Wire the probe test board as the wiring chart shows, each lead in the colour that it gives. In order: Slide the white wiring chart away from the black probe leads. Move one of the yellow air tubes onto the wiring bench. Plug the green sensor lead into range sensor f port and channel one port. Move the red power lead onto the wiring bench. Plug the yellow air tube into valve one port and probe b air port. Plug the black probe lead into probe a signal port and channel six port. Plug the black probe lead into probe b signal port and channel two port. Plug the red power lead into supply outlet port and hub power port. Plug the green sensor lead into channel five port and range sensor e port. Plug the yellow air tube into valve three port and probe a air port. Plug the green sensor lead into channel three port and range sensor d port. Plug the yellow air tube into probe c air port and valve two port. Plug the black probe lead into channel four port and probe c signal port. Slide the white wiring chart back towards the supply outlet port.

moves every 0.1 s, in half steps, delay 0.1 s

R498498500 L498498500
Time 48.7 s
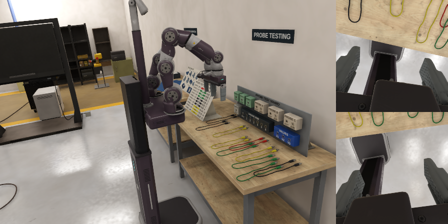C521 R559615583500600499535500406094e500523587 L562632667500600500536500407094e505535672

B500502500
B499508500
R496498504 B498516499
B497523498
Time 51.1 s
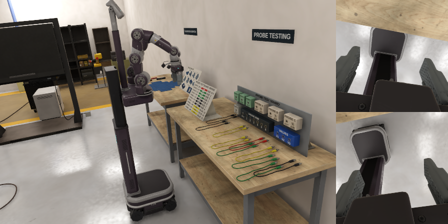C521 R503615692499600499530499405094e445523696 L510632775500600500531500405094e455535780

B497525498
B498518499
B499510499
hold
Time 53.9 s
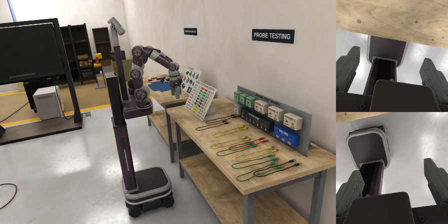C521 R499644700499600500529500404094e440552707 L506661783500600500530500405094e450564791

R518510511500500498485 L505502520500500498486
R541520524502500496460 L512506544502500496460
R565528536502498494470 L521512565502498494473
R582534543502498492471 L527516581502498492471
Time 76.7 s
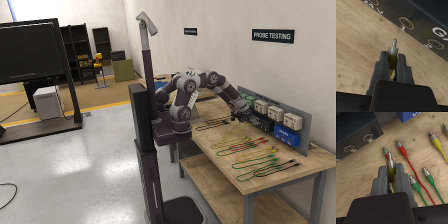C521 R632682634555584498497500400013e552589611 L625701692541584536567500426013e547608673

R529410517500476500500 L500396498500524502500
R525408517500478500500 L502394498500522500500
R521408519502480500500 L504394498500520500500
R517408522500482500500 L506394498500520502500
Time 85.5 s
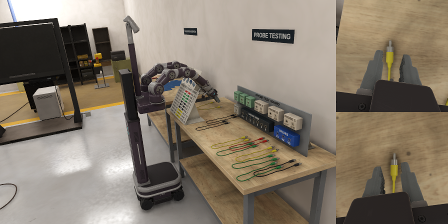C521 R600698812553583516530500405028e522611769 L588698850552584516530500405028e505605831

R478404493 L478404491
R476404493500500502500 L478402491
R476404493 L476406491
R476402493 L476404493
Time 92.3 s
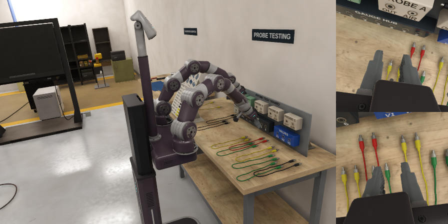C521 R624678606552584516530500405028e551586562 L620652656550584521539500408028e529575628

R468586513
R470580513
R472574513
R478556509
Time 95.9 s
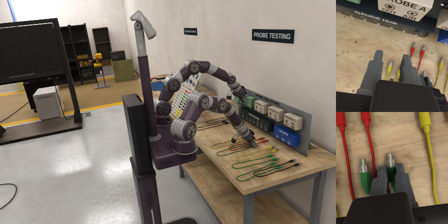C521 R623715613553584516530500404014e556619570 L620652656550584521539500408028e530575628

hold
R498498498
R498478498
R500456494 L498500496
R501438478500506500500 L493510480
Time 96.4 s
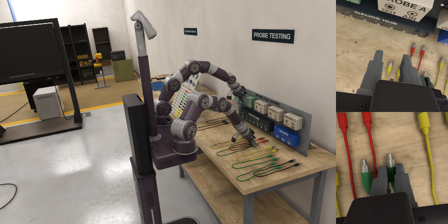C521 R623712612552584516530500404013e555618569 L620653656550584521539500408028e530575628

R505432460500514500500 L493522462
R510440434500520500500 L491536444502498500500
R514450412500526502500 L488548430
R515456402498530502500 L490552422500498498500
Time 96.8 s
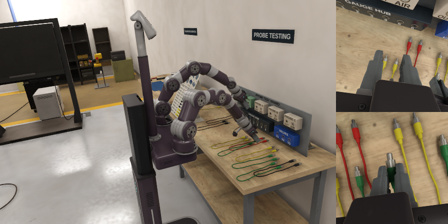C521 R625699602554583511519501402013e554606564 L619659646550584522540501408028e530576624

R515456402498530500500 L488554420500498498500
R514458406498528500500 L486556422500498500500
R512460414500528500500 L484558424498498500500
R510468432500522500500 L480564434498498500500
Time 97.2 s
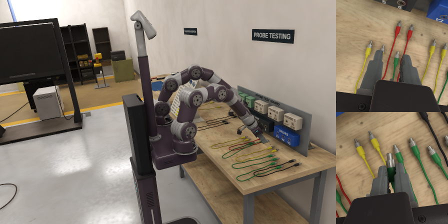C521 R628690581555584499497501400013e553597555 L617672629550584523541501409028e532580616

R507476454498516500500 L473572449500498500500
R501488476 L467576467
L464572481
R498496500 L470554491
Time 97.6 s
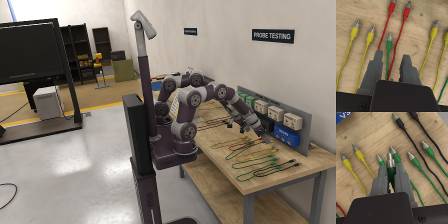C521 R630687572554584494488500401013e552594551 L611688619549584524543501410028e533590610

L478536495
L488518496
hold
L496498500500498500500
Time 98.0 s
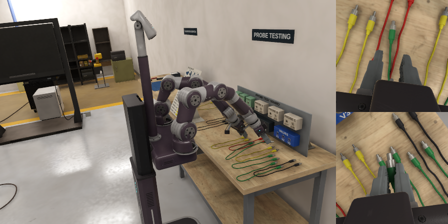C521 R630686572554584493488500401013e552593551 L607695618549584524542500409028e531596609

hold
L498498500
hold
hold
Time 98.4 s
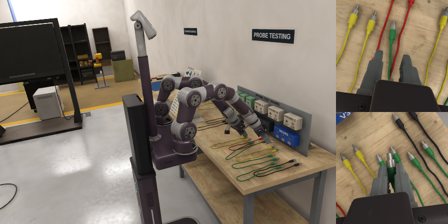C521 R630687572554584493488500401013e552593551 L607695618549584524543501410028e531596609

R498498502
L498498502
hold
hold
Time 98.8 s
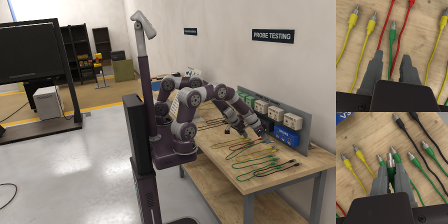C521 R630687573554584493488500401013e552594551 L607695618549584524543501410028e532596609

hold
L510512506500500500490
L524526513500498500500
L536534517
L541538521500496498500
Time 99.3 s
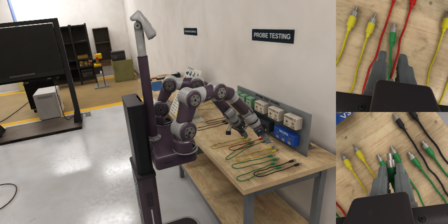C521 R630686573554584493488500401013e552594551 L610698620549584524544501410018e534599609

L539540521
L534538517498498498500
L526532513
L516526510
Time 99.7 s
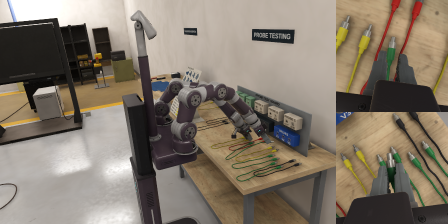C521 R630687573554584493488500401013e552594551 L619708624548584525546500411018e542609611

L508518506
L500512502
L498508500
L498508500
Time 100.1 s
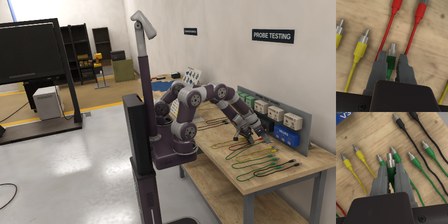C521 R630687573554584493488500401013e552593551 L621713625548584525546499411018e544614612

L498508500
L498508500
L498506500
L498506500
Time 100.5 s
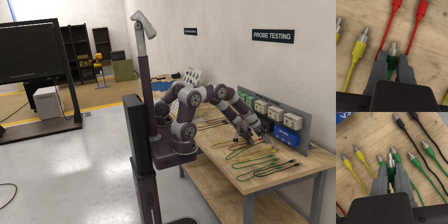C521 R630686573554584493488500401013e552593551 L621714625549584525546499411018e545616612

hold
L498506500
L498506500502500502482
R498498500
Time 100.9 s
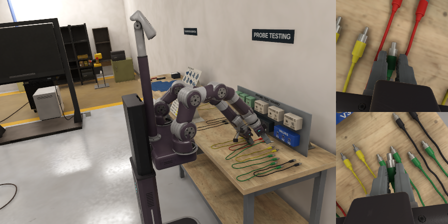C521 R630686573554584493488500401013e552594551 L621715625549584524546499411018e545616612

hold
hold
L496494502
L496470502
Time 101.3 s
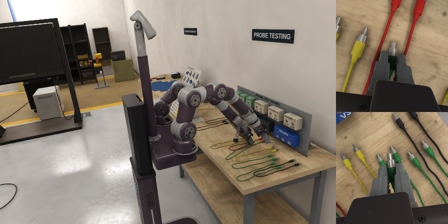C521 R630686573554584493488500401013e552594551 L622715625549584525546500411013e545616612

R502486502500498500500 L500442502500500500500
R508466504500490500500 L504420502500502500500
R514444508500484500500 L508408502500504500500
R524426511500478500500 L514398504500508500500
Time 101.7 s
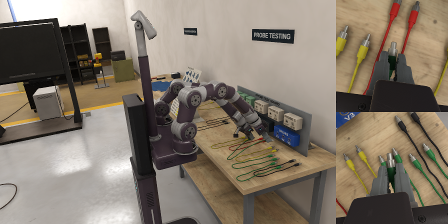C521 R631683573554584495491500400013e552591550 L622704625549584525545500411013e543607612

R530414513500474500500 L520394507500510500500
R530410513500474500500 L522396507500510502500
R530408515500476500500 L520396505500510502500
R530406515500478500500 L518392506500508500500
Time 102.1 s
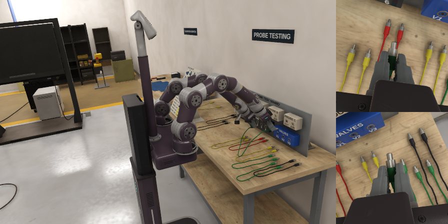C521 R637666576554584505509500400013e553580548 L627682626550584521539500408013e541592614

R528410515500480500500 L516392506500508500500
R526414513500482500500 L514392506500508500500
R520428511500486500500 L510394506500506500500
R514448510500490500500 L508398506500504500500
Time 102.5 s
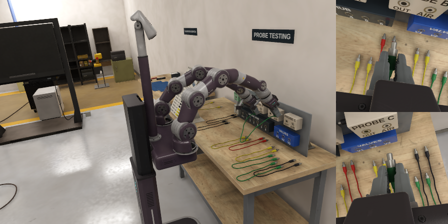C521 R644646579553584513524500403013e554575546 L631658628552584518533500406013e537581616

R508468506500494500500 L508412504500504500500
R502486502 L504436502500504500500
R500496500 L502462502
R498498500500500498500 L500482502
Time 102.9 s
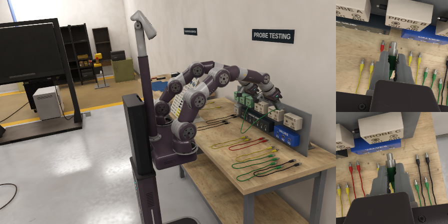C521 R647638581552584516529500404013e555575545 L633640628552584516530500405013e534577617

hold
hold
hold
B500502500
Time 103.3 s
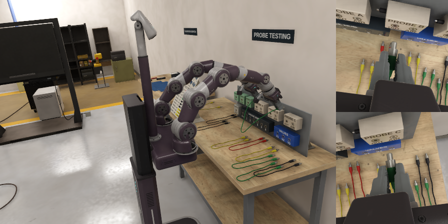C521 R647638581552584516529500404013e554575545 L633638629552584516530500405013e534576617

B501509500
L496498502 B503519500
B505530499
B506541499
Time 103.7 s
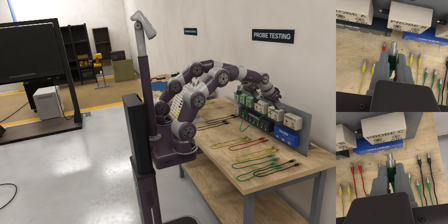C521 R646638583552584516529501404013e554575550 L632638631552584517530501405013e534576621

B507550500
B508556500
B509561499
B509563499
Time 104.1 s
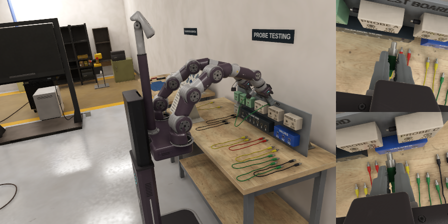C521 R643638606552584516529500404013e550575571 L629638654552584516530500404013e530576642

B509564499
B509560499
B508557499
B507550500
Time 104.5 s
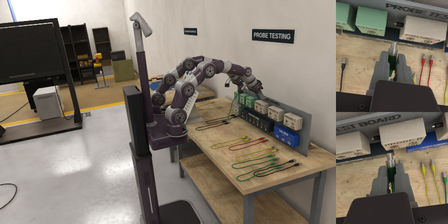C521 R638638633552584516529500404013e545575598 L624638681552584516529500404013e526576669

B506543500
B505533500
B503522500
B501511500
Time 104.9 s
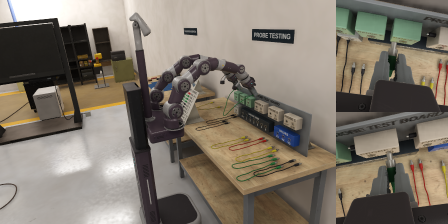C521 R634638653552584515529500404013e542574617 L621638701552584516529500404013e522576688

hold
hold
hold
R498498502
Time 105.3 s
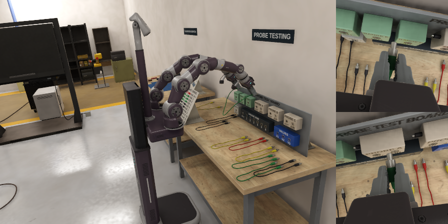C521 R634638654552584516529500404013e541574620 L620638702552584516529500404013e522576691

hold
hold
hold
hold
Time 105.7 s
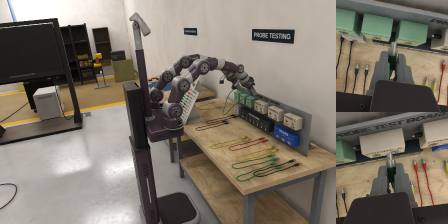C521 R634638655552584516529500404013e541575620 L621638703552584516529500404013e522576691

R500522500 L500518492
R502548504500498500500 L503542484
R504552504 L509566478
R504544502 L509582472
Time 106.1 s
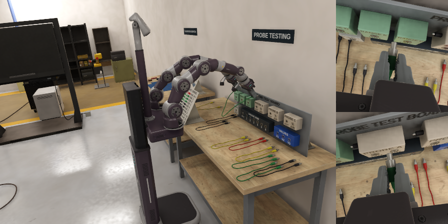C521 R635644655552584516529500404013e543576620 L621643701552584516529500404013e523578690

R500524500 L505590476
L501594484500500500500
L498592490
L498586496
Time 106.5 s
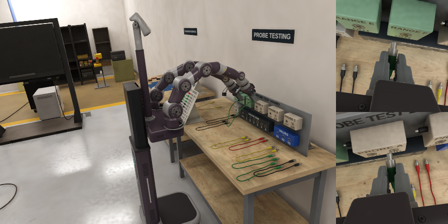C521 R636650655552584516530500404013e545579621 L623663696552584516530500404013e529587688

L498566498
L498544500
L496522500
hold
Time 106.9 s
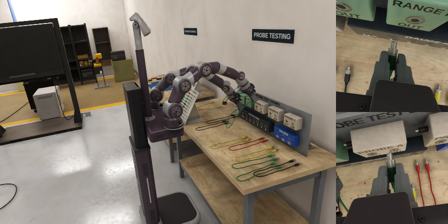C521 R636650655552584516530500404013e545579621 L623678695552584516529500404013e533594687

hold
hold
L500518500
L504542502500498500500
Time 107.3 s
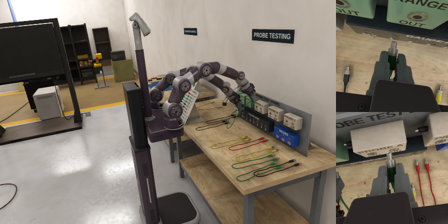C521 R635650655552584516530500404013e545579621 L623679695552584516529500404013e533595688

L506558502
L506564504500500498500
L508548504
L512526504
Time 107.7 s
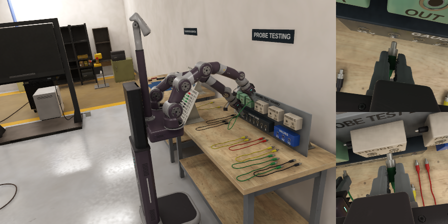C521 R636650655552584516530500404013e545579621 L625691696551584516530500405013e537604688

L514510506
L514502506
L512498506
L512496504
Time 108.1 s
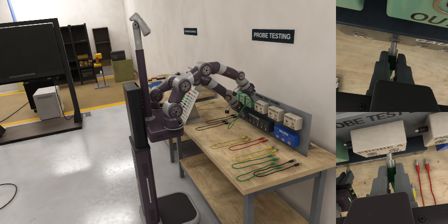C521 R635650655552584516530500404013e545579621 L628695697552584516530500405013e539609688

L508498502
hold
hold
L510496504
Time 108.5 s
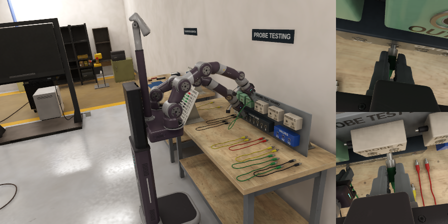C521 R635650655552584516530500404013e545579621 L630695697552584516530500405013e540611688

L518496505
L524496507
L526496509
L520494507
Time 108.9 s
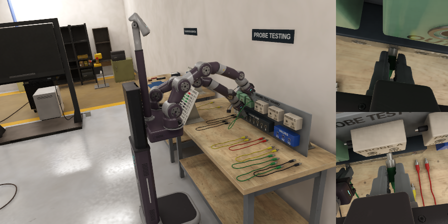C521 R635650655552584516530500404013e545579621 L631695698550585516530500405013e541614689

hold
L512494504
L504494502
L500496500
